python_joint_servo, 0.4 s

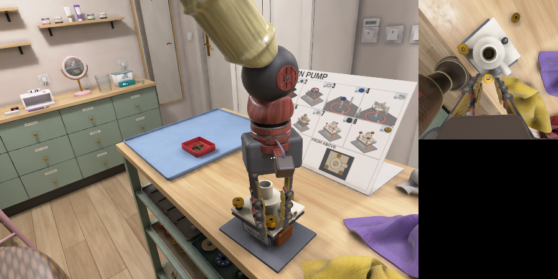R joints 14 10 35 99 0 36 -69, 528 -124 100, 1 0 -100, 82 -58 1, 32. Torso joints 255. Camera 209 -385 466, 54 73 -42, 77 -63 -11
arm.servo_j([0.247, 0.169, 0.611, 1.720, 0.003, 0.626, -1.204])
arm.gripper.move(0.032)
torso.move(0.255)

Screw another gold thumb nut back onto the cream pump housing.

arm.servo_j([0.242, 0.188, 0.604, 1.697, -0.003, 0.636, -2.176])
arm.gripper.move(0.018)
